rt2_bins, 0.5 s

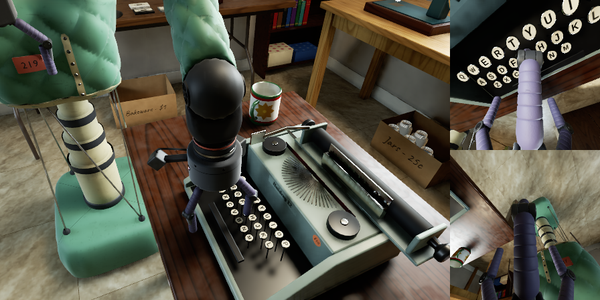R 495 -22 1013, 0 0 -100, 0 -100 0, 102. L 710 236 812, 1 1 -100, 100 -5 1, 102. Camera 1026 102 1251, -68 32 -65, 41 91 2

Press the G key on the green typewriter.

0 128 128 128 128 128 128 0 128 128 131 128 128 128 0
